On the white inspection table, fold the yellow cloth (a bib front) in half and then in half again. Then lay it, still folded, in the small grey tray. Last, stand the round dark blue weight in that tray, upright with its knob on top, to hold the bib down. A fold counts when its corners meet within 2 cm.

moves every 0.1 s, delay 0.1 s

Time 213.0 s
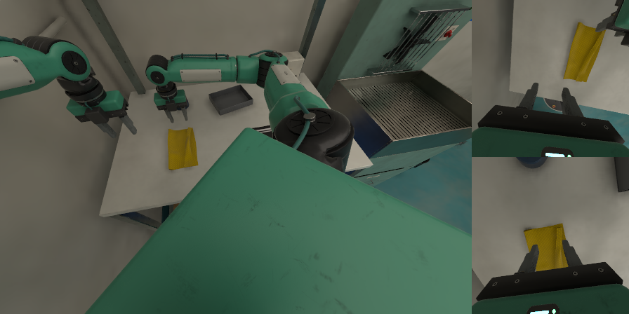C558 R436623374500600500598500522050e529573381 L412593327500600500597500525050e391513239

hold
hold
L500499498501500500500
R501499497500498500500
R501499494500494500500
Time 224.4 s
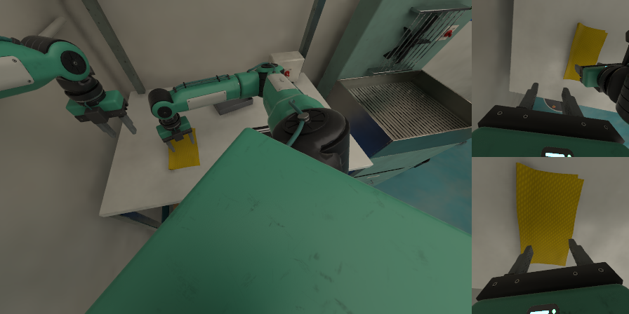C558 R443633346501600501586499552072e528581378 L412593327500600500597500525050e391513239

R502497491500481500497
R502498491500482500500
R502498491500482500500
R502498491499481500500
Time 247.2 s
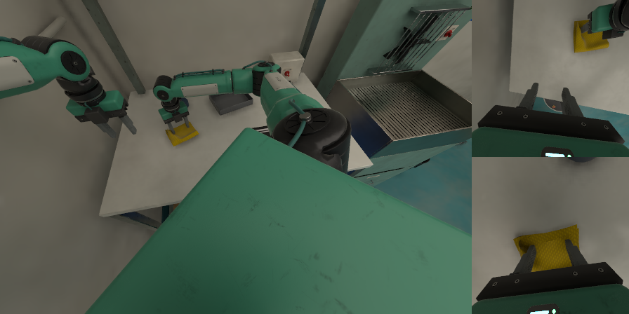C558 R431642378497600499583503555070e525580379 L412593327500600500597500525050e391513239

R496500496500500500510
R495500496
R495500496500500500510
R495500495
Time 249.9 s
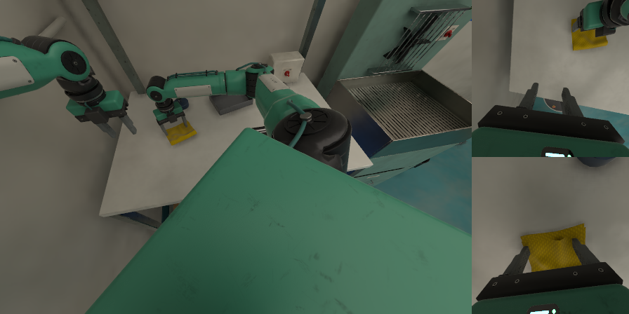C558 R426642377499600499583502555089e519581378 L412593327500600500597500525050e391513239

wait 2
R500494499
R500488499500499500500
R500483499500495501500
R501481498500490501500
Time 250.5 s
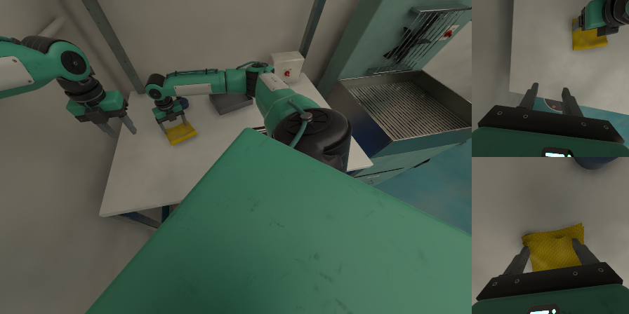C558 R426639377499600499583502556089e520580378 L412593327500600500597500525050e391513239

R504483497500485500500
R505487496500482500494
R507492495500482500500
R508494495501482500496
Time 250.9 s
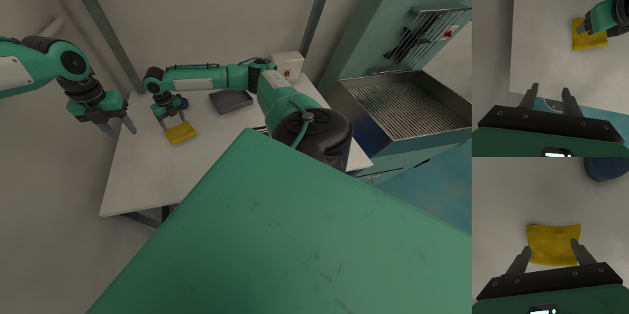C558 R428633376498600498568502573083e521578379 L412593327500600500597500525050e391513239

R509496495501481500500
R509497494500481500496
R509498494500482500500
R509498494500482500495
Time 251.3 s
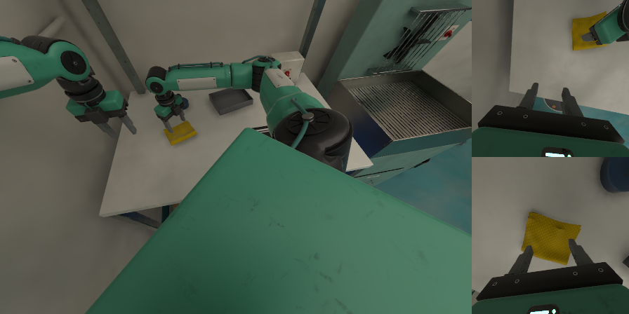C558 R431632374499600499545502589075e524577380 L412593327500600500597500525050e391513239

R509498494500481500500e504496501
R509498494500481500496e504495501
R509498494501482500500e506496501
R509498493501482500496
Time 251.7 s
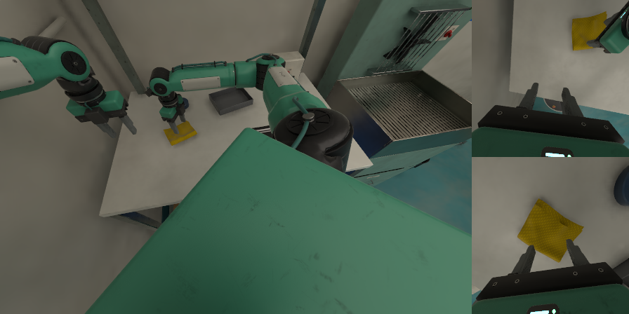C558 R435632373499600499519501598066e528575380 L412593327500600500597500525050e391513239

R509498494500481500500
R510499494500481500495
R510499494500482500500
R509498493500482500496
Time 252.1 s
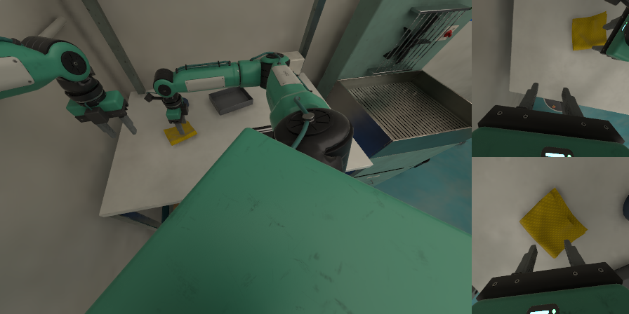C558 R439632370499600499491500600057e531574380 L412593327500600500597500525050e391513239

R509498494500481500500
R509499494500481500495
R509499494501481500500
R509498494501482500500
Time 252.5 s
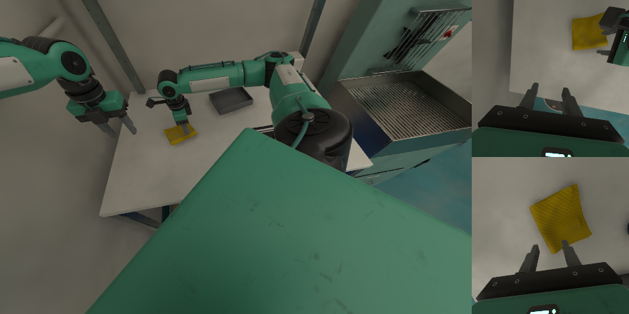C558 R443632368499600499464500593048e534573380 L412593327500600500597500525050e391513239

R508498494500485500500
R507498495500488500500
R504499497500492500500
R501499499500497500497
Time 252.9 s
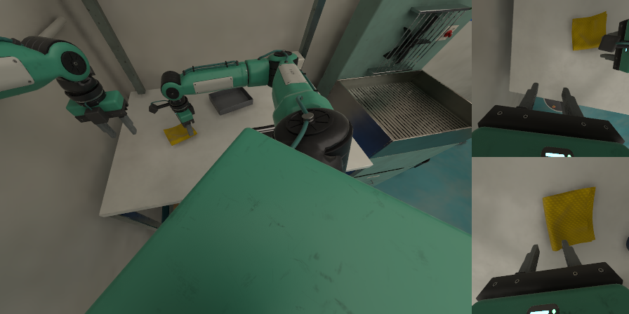C558 R446632366499600500445500583048e537572380 L412593327500600500597500525050e391513239

hold
hold
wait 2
R509505496
R517512494501501499500
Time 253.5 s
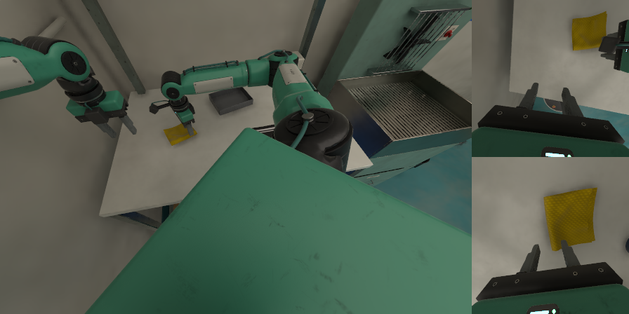C558 R446632367499600500444500583045e538572380 L412593327500600500597500525050e391513239

R514514496
R505511498
hold
hold
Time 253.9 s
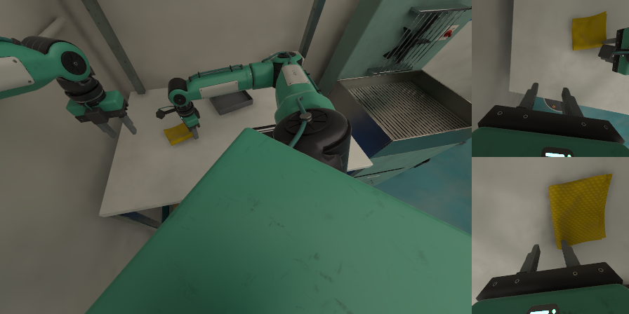C558 R450637366500600501445500583045e541573380 L412593327500600500597500525050e391513239

hold
hold
hold
hold
R499503500
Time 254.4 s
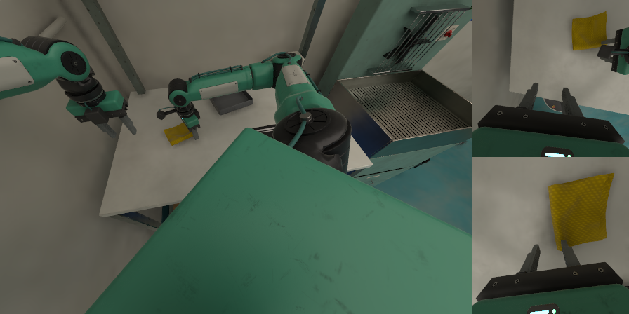C558 R450637366500600500445500583045e541573380 L412593327500600500597500525050e391513239

R498505501499500500500
R498506502e497499501
R498504502500499501500
R499501501
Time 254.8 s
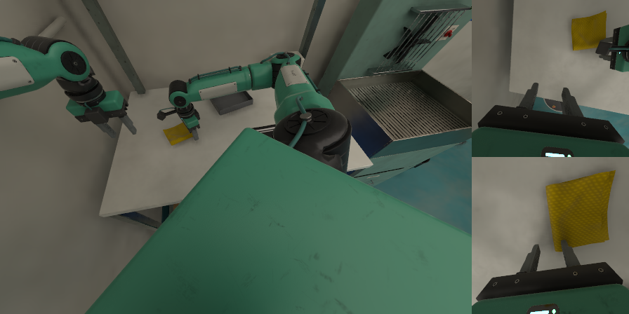C558 R450640367500600499445501583045e540573380 L412593327500600500597500525050e391513239

hold
hold
R500492499
R498485499
R491481498
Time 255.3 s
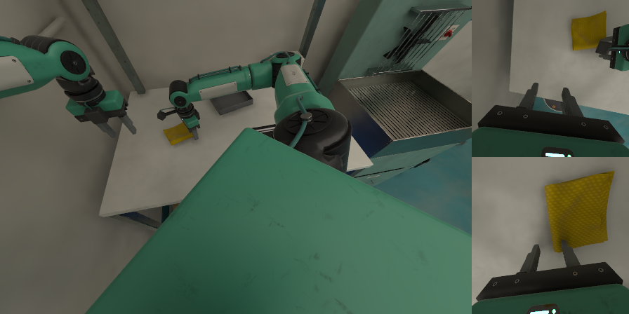C558 R449639367500600500444500583045e541573380 L412593327500600500597500525050e391513239

R482481497500500499507
R473486497
R471493497501501500500
R481498498
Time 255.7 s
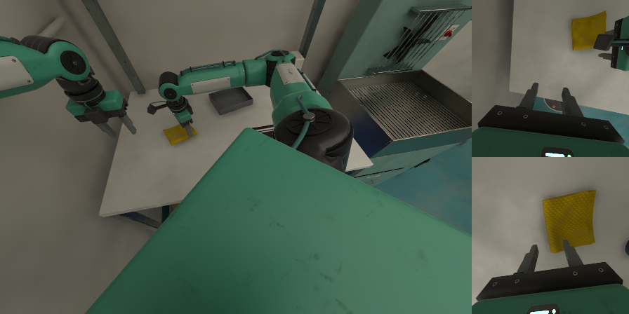C558 R442632367500600499444501583052e533572381 L412593327500600500597500525050e391513239

hold
hold
hold
hold
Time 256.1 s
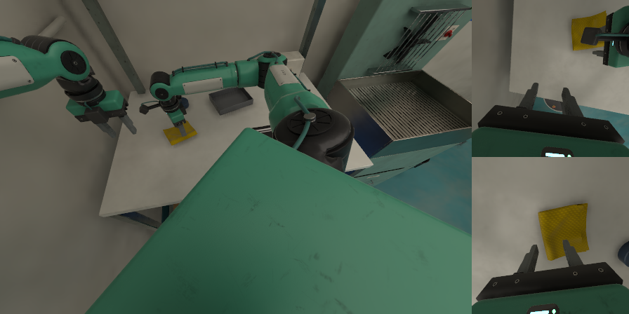C558 R438632366500600500445500583052e529573380 L412593327500600500597500525050e391513239

hold
R500511497503500501500
R501522496505499503500
R501523496
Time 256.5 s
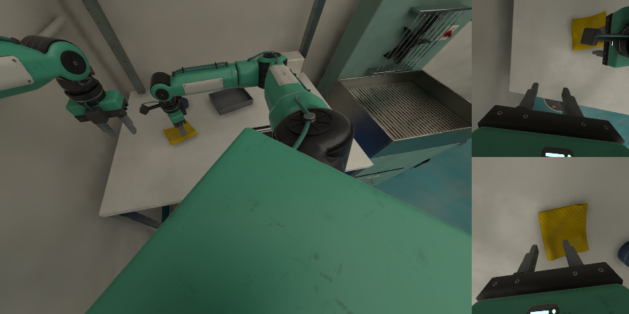C558 R437634366499600502445498583052e529574380 L412593327500600500597500525050e391513239

R501516498
R500510498
R500506498
R500503499
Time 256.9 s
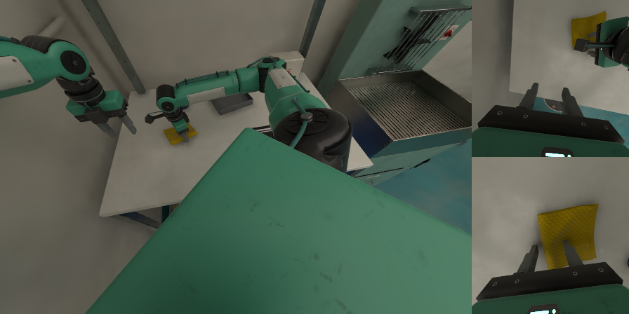C558 R438642365497600504444495583052e529577380 L412593327500600500597500525050e391513239

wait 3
R500500499
R500501499
hold
R501501499
hold
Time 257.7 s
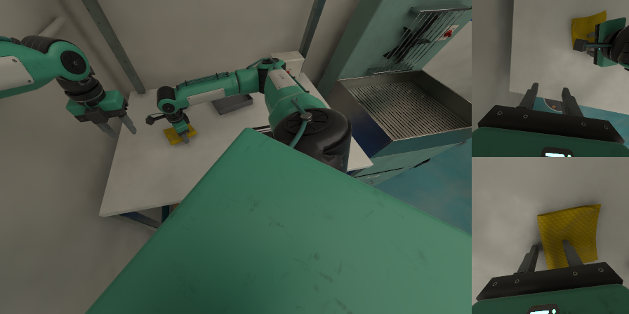C558 R437643366497600505444494583052e529578380 L412593327500600500597500525050e391513239

hold
R500502500501500500489
R499502502501501501500
R498501503501501501489
R498501505502500501500
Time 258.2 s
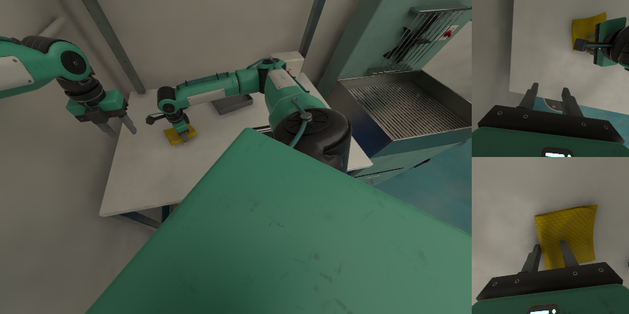C558 R437643367496600506445493583032e529578380 L412593327500600500597500525050e391513239

R498502504503500502490
R497501504503500502500
R498501503502500501490
R497501504501500501490
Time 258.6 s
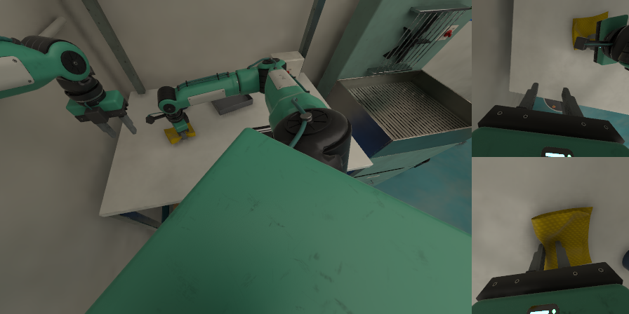C558 R436643369494599509445489583014e530578380 L412593327500600500597500525050e391513239

R497501504501500500494
R497501504501500500494
R498502503
R498501503
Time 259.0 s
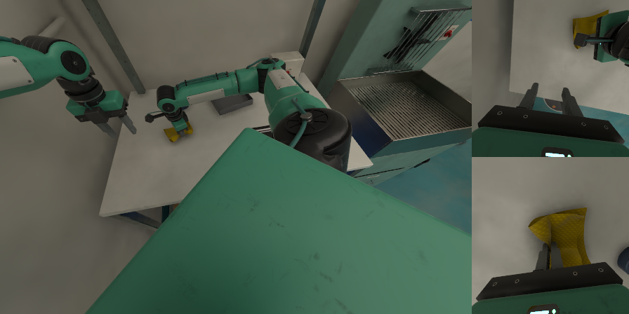C558 R435642370493599510445488583005e529578380 L412593327500600500597500525050e391513239

R498501503
R498502502
hold
R500501500
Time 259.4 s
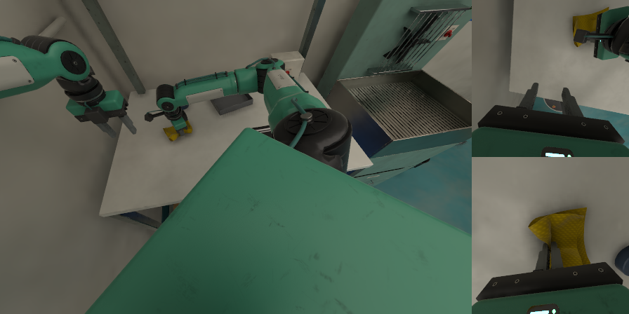C558 R434642372493599510445488583005e528578380 L412593327500600500597500525050e391513239

hold
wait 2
R501496498
R501490497502500501500
R498479501504500503500
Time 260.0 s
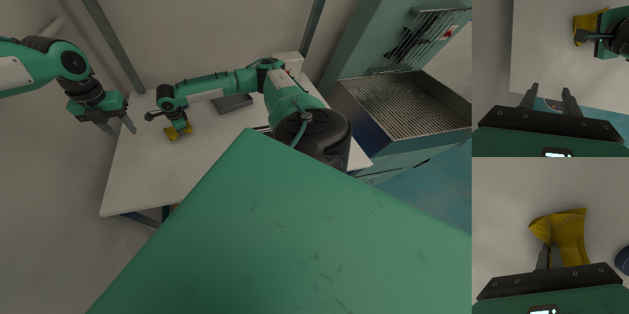C558 R434642372493599510445488583005e528577380 L412593327500600500597500525050e391513239

R495469506506500504500
R492461511506500504495
R490460514506500503500
R493474509
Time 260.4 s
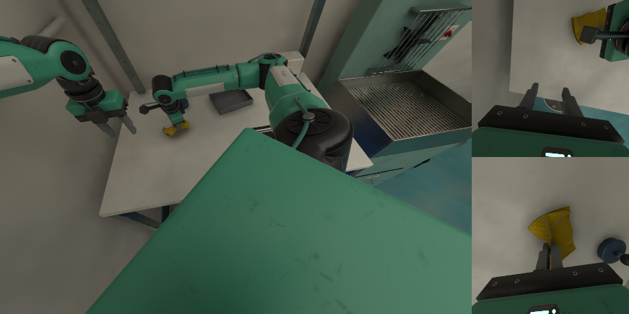C558 R432630374488598517446479581004e529574380 L412593327500600500597500525050e391513239

R497490503501500501500
hold
hold
hold
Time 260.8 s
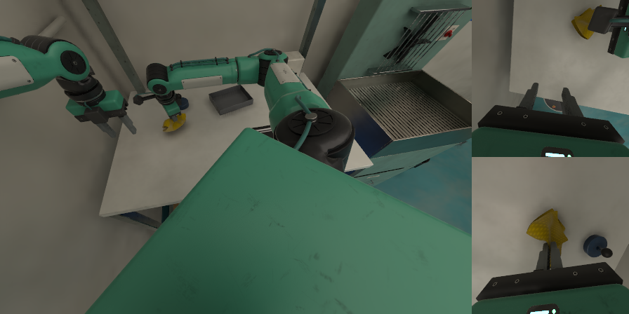C558 R430624377487597520446476581004e529572381 L412593327500600500597500525050e391513239

hold
hold
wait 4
R505486503
R511472509501501500500
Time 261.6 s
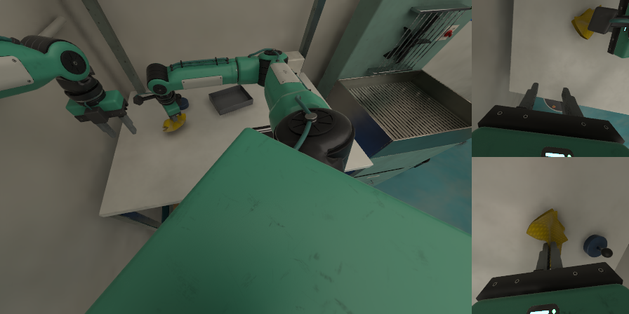C558 R430624377487597520446476581004e529572381 L412593327500600500597500525050e391513239

R516462515
R520459519501501500500e519482502
R526464525502501501500e527480501
R532474531502502501500
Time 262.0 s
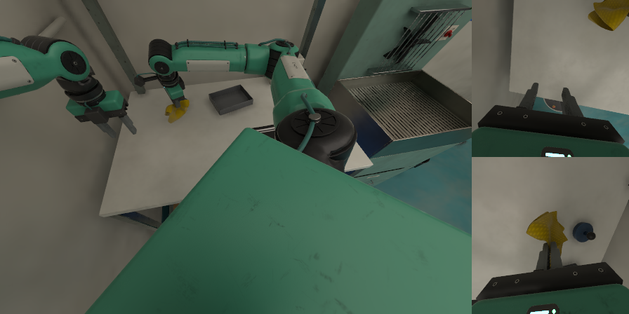C558 R438608385486597522448474581004e535566382 L412593327500600500597500525050e391513239

R536485535502502501500
R537491536502502501500
R538495536502502501500
R537497536502503501500
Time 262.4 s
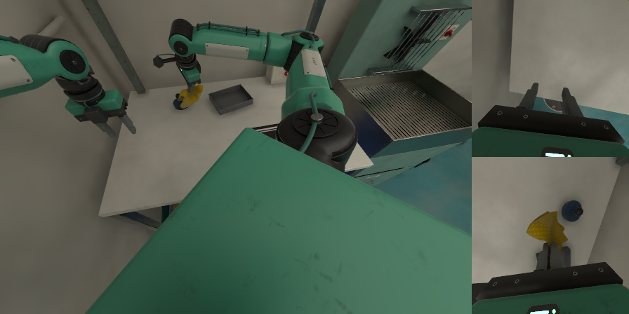C558 R453602400485596524450471582004e551560380 L412592327500600500597500525050e391513239

R537499536502503501500
R538500537503502501500
R538501537503502501500
R538503536502502501500
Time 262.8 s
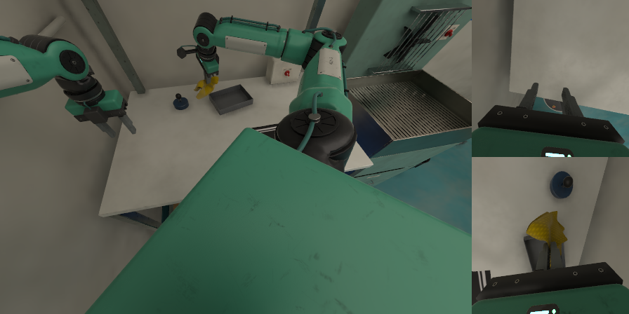C558 R469602416485595528453468583004e565557376 L411593327500600500597500525050e391513239

R536509534502502501500
R534515533
R529518527501501500500
R522517520501501500500
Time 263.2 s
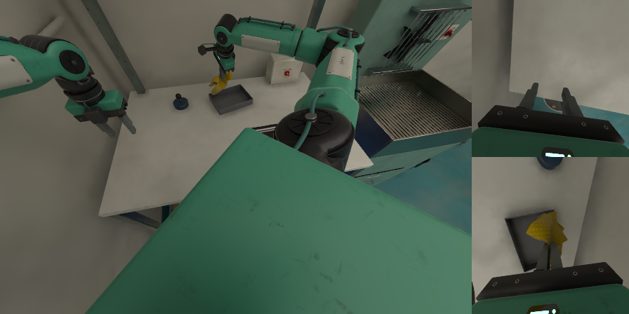C558 R484608431484594530456466583004e574555372 L411592327500600500597500525050e391513239

R513510510
hold
hold
R500498499
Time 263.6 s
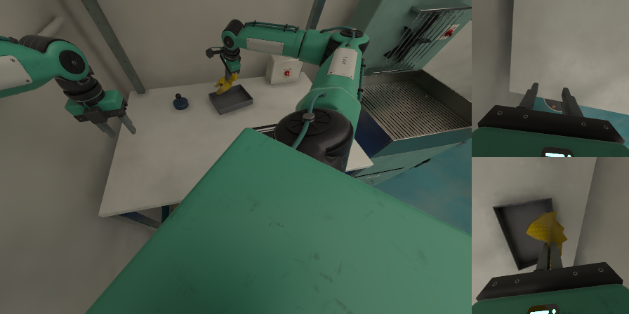C558 R488612435485594530456466583004e576555371 L411593327500600500597500525050e391513239

hold
hold
hold
hold
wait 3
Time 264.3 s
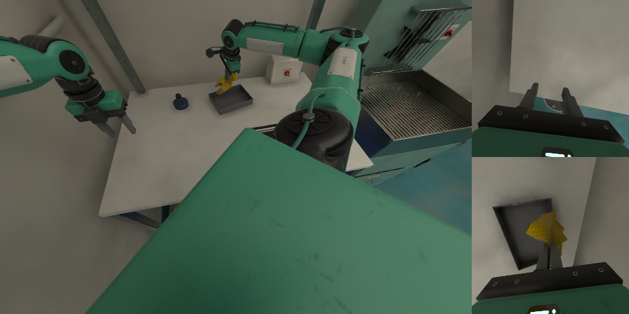C558 R488611436485594530456466583004e576555371 L411593327500600500597500525050e391513239

R505507499505500504500
R509515500510500506500
R509520498512500507500
R505520495510500506500
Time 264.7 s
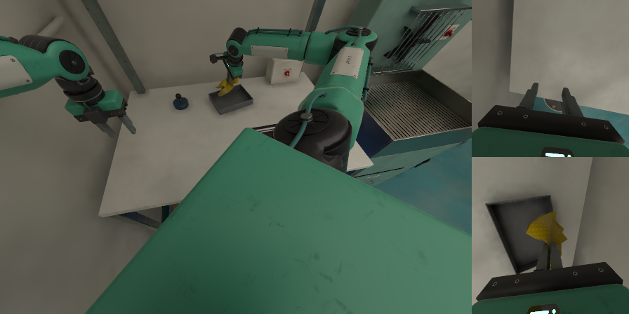C558 R490616436480590539458456580004e580554369 L411593327500600500597500525050e391513239

R503521493506500504500
R502521493502500501500
R504521491496500498500
R506520487491500495500
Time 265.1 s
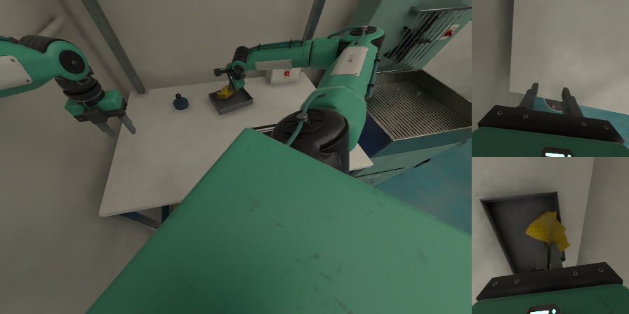C558 R491626434476586545460449576004e583552367 L411593327500600500597500525050e391513239

R508520485488500494500
R508519485487500493500
R507517487486500492500
R505514489485500492500
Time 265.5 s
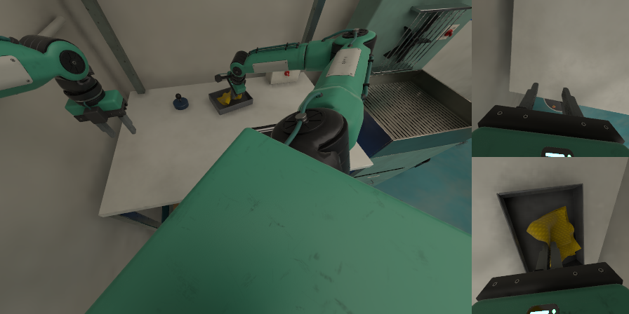C558 R494635428485595529456468584004e581554369 L411593327500600500597500525050e391513239

R503511492486500492500
R502508495488500493500e481507510
R501504497492500496500
hold
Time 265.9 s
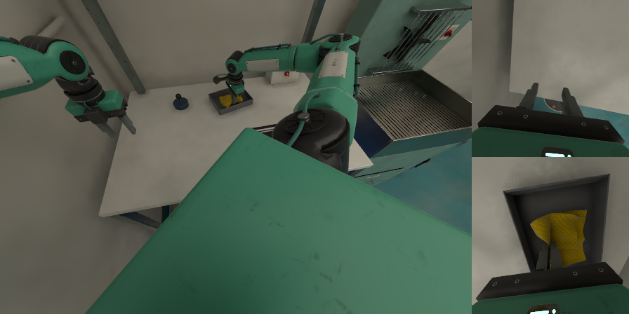C558 R496640426495599510454489588004e574558372 L411593327500600500597500525050e391513239

hold
hold
hold
R500498500
R499497501501500500500
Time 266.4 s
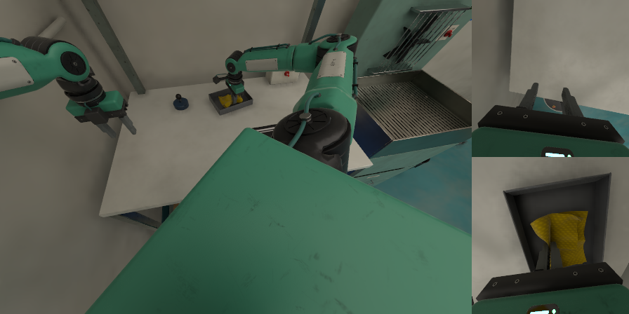C558 R496640426495600509454490588004e573558373 L411593327500600500597500525050e391513239

R497497505
R495497508
R494498511
R494499511
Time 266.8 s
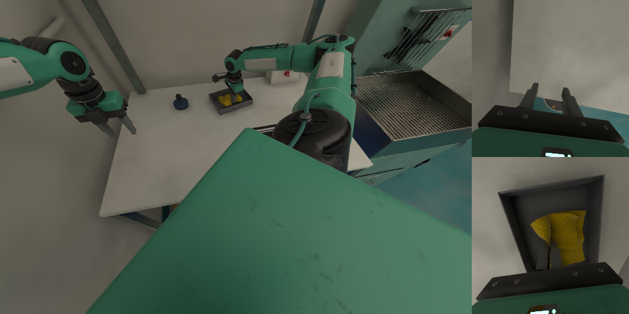C558 R494639428495599509454489588004e571559373 L411593327500600500597500525050e391513239

R496499506
R499498501
hold
hold
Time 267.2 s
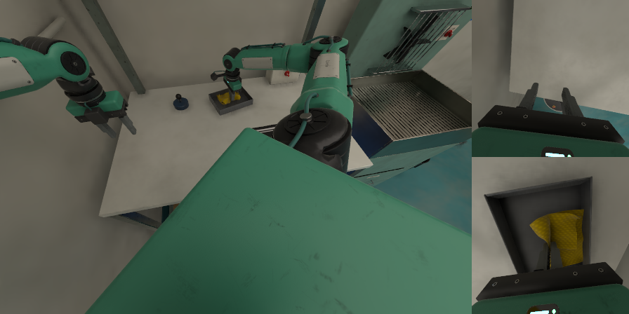C558 R493640431495599509454490588004e569560374 L411593327500600500597500525050e391513239

hold
hold
R499498502500500499500
R498498504499500499500
R497498504
